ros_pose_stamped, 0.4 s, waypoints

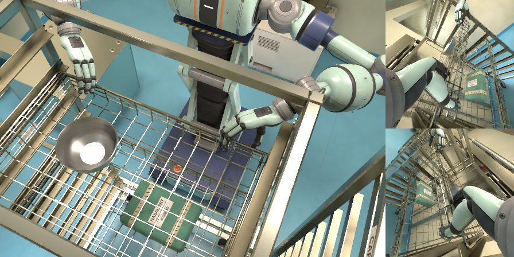R 511 -228 1235, 48 7 -87, 43 85 31, 74, tips 15 3 124, 19 94 124, 4 91 125, -13 91 122. L 511 260 1238, 50 -9 -86, -42 85 -32, 74, tips 15 -3 124, 19 -94 125, 4 -91 125, -13 -91 121. Camera 938 327 2044, -45 -21 -87, -42 91 0
right_pose: {position: {x: 0.5109, y: -0.2278, z: 1.2348}, orientation: {x: 0.258, y: 0.933, z: 0.102, w: 0.230}}
right_gripper: {position: 0.0742}
right_thumb: {thumb_x: 0.0153, thumb_y: 0.0031, thumb_z: 0.1242}
right_index: {index_x: 0.0187, index_y: 0.0941, index_z: 0.1245}
right_middle: {middle_x: 0.0040, middle_y: 0.0905, middle_z: 0.1253}
right_ring: {ring_x: -0.0128, ring_y: 0.0913, ring_z: 0.1215}
left_pose: {position: {x: 0.5106, y: 0.2604, z: 1.2376}, orientation: {x: -0.251, y: 0.932, z: -0.111, w: 0.236}}
left_gripper: {position: 0.0741}
left_thumb: {thumb_x: 0.0151, thumb_y: -0.0031, thumb_z: 0.1242}
left_index: {index_x: 0.0193, index_y: -0.0937, index_z: 0.1246}
left_middle: {middle_x: 0.0040, middle_y: -0.0906, middle_z: 0.1253}
left_ring: {ring_x: -0.0130, ring_y: -0.0912, ring_z: 0.1213}

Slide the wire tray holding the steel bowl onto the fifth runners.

right_pose: {position: {x: 0.4695, y: -0.2290, z: 1.2269}, orientation: {x: 0.242, y: 0.941, z: 0.138, w: 0.192}}
right_gripper: {position: 0.0717}
right_thumb: {thumb_x: 0.0154, thumb_y: 0.0030, thumb_z: 0.1242}
right_index: {index_x: 0.0220, index_y: 0.0886, index_z: 0.1254}
right_middle: {middle_x: 0.0040, middle_y: 0.0907, middle_z: 0.1253}
right_ring: {ring_x: -0.0124, ring_y: 0.0910, ring_z: 0.1217}
left_pose: {position: {x: 0.4688, y: 0.2589, z: 1.2311}, orientation: {x: -0.244, y: 0.939, z: -0.140, w: 0.199}}
left_gripper: {position: 0.0719}
left_index: {index_x: 0.0210, index_y: -0.0894, index_z: 0.1255}
left_middle: {middle_x: 0.0041, middle_y: -0.0907, middle_z: 0.1253}
left_ring: {ring_x: -0.0125, ring_y: -0.0912, ring_z: 0.1216}
